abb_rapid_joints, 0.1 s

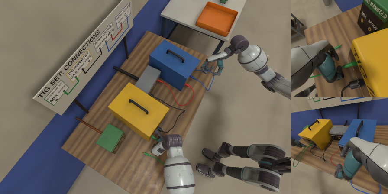R joints 18 42 12 116 76 -92 32, 531 -326 269, -24 61 -75, 97 10 -23, 19, tips 24 31 133, 25 86 135, 9 55 94. L joints 65 50 -76 107 50 -86 151, 646 218 78, 22 -45 -87, -5 -89 45, 11, tips 24 -36 133, 26 -81 135, 9 -54 93. Torso joints 561. Base. Camera 648 390 1211, 19 -35 -92, -88 -48 0
T_ROB_R: MoveAbsJ [17.9,41.6,11.8,116.2,76.4,-92.2,32.2], vmax, fine, tool0;
T_ROB_R: g_MoveTo 19.2;
T_ROB_R: Set_thumb [23.6,30.6,133.2];
T_ROB_R: Set_index [25.2,85.8,135.2];
T_ROB_R: Set_middle [8.7,54.8,93.6];
T_ROB_L: MoveAbsJ [65.2,49.7,-76.1,106.6,50.5,-86.5,151.2], vmax, fine, tool0;
T_ROB_L: g_MoveTo 11.2;
T_ROB_L: Set_thumb [23.8,-36.0,133.2];
T_ROB_L: Set_index [26.1,-81.2,135.0];
T_ROB_L: Set_middle [8.9,-54.0,92.9];
Set_torso [560.6];
Set_base [0.0,0.0,0.0];

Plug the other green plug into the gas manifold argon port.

T_ROB_R: MoveAbsJ [17.9,41.6,11.6,115.8,76.3,-92.2,32.1], vmax, fine, tool0;
T_ROB_L: MoveAbsJ [65.4,49.9,-77.8,110.1,44.8,-91.4,157.3], vmax, fine, tool0;
T_ROB_L: g_MoveTo 11.3;
T_ROB_L: Set_thumb [23.9,-35.2,133.2];
T_ROB_L: Set_index [26.1,-81.1,134.9];
T_ROB_L: Set_middle [8.9,-54.0,92.3];
Set_base [0.0,0.2,0.0];
